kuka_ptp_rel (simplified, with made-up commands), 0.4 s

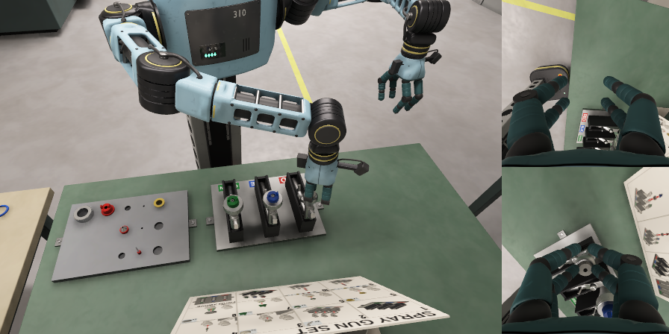R joints 94 -2 -103 61 -81 73 -77, 533 74 145, 8 11 -99, 74 -67 -1, 8, tips 19 -13 130, 19 11 129, -19 17 131, -19 -17 131. L joints 61 96 -54 121 -86 90 21, 380 401 216, 9 -1 -100, 99 -9 9, 49, tips 19 33 131, 19 -33 131, -19 -33 131, -19 33 131. Torso joints 769. Base. Camera 830 -237 715, -59 26 -77, 40 92 1

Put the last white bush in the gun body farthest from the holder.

R: PTP_REL {A1 0.04, A2 0.05, A3 -0.01, A4 0.16, A5 -0.02, A6 -0.02, A7 0.11}
R: GRIP(36.2)
R: SET_thumb({thumb_x 0.0, thumb_y -8.6, thumb_z 0.2})
R: SET_index({index_x 0.0, index_y 9.3, index_z 0.3})
R: SET_middle({middle_x 0.0, middle_y 9.9, middle_z 2.0})
R: SET_ring({ring_x 0.0, ring_y -10.2, ring_z 1.3})
L: PTP_REL {A1 0.01, A2 0.11, A3 -0.01, A4 0.08, A5 0.05, A6 -0.06, A7 -0.01}
L: GRIP(49.4)
